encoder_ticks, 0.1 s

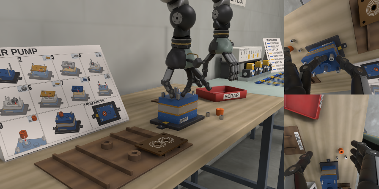R joints 92 48 -118 119 -65 -12 -21, 414 -235 142, 0 0 -100, -100 1 0, 103, tips 0 -61 145, 23 59 147, 0 59 147, -23 59 147. L joints 74 26 -102 112 -72 -25 57, 416 53 115, 10 -9 -99, 44 90 -4, 22, tips 0 20 145, 23 -103 129, 0 -19 147, -23 -100 131. Torso joints 926. Base. Camera -32 737 287, 65 -73 -21, -75 -66 -1
3091,2596,704,3404,1305,1913,1806,103,0,-61,145,23,59,147,0,59,147,-23,59,147,2894,2339,891,3317,1232,1761,2697,22,0,20,145,23,-103,129,0,-19,147,-23,-100,131,926,0,0,2048

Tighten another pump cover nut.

3091,2597,704,3404,1304,1914,1806,104,0,-62,145,23,59,147,0,59,147,-23,59,147,2904,2339,885,3322,1238,1770,3018,22,0,20,145,23,-103,129,0,-19,147,-23,-103,128,925,0,0,2048
